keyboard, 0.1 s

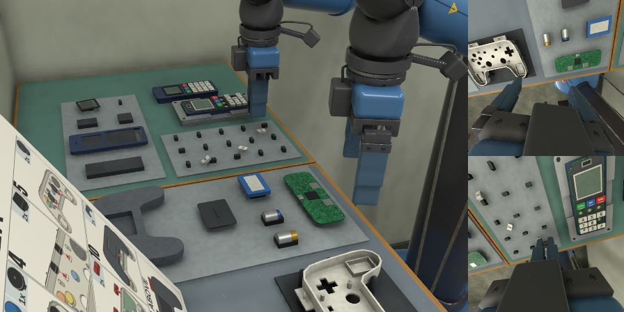R 46 404 842, 0 100 0, -18 0 98, 9. L 159 338 532, 0 100 0, 8 0 100, 94. Camera 448, 1 51 86, 100 -1 0

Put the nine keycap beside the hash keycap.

R> a2 w4 q4 x2
